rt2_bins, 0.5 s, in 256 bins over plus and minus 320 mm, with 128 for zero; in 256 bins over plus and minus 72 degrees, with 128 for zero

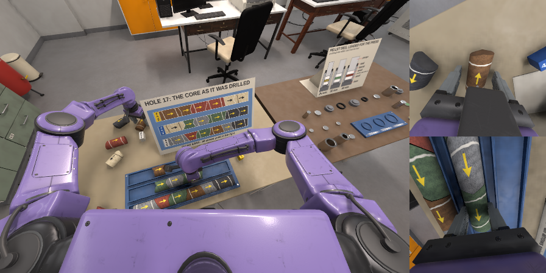R 298 58 35, 1 0 -100, 96 29 1, 45. L 622 387 26, 0 0 -100, -23 -97 0, 72. Base. Head 0 59. Camera 118 0 696, 52 0 -86, 0 -100 0

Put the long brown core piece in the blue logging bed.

0 128 128 127 128 128 128 97 128 128 128 128 128 129 162 128 128 128 128 128
